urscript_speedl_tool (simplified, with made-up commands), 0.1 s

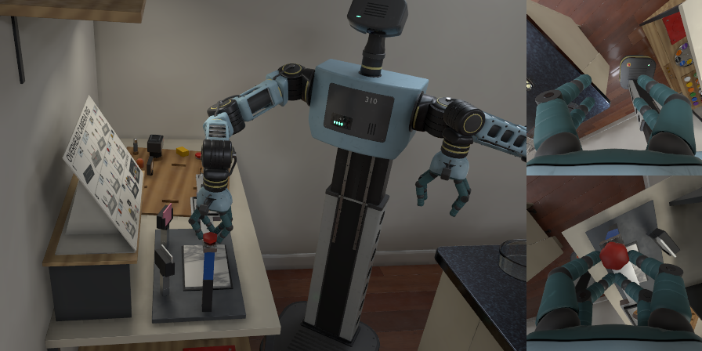R -63 724 1059, 0 100 0, -97 0 22, 31, tips 18 -23 130, 19 24 130, -19 6 130, -19 -4 131. L 479 579 1045, 0 100 0, -89 0 46, 60, tips 19 38 131, 19 -38 131, -19 -37 131, -19 38 131. Base. Camera 978, 4 46 89, 100 -9 0

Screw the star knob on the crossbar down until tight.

right: speedl(in_tool([0.005, -0.007, 0.000, 0.00, 0.00, 0.75]), a=5)
right: rq_move(218)
right: set_thumb([0.000, 0.000, 0.000])
right: set_index([0.000, 0.000, 0.000])
right: set_middle([0.000, 0.000, 0.000])
right: set_ring([0.000, 0.000, 0.000])
left: speedl(in_tool([0.000, 0.000, 0.000, 0.00, 0.00, 0.00]), a=5)
left: rq_move(117)
left: set_thumb([0.000, 0.000, 0.000])
left: set_index([0.000, 0.000, 0.000])
left: set_middle([0.000, 0.000, 0.000])
left: set_ring([0.000, 0.000, 0.000])
set_base([0.000, 0.000, 0.00])
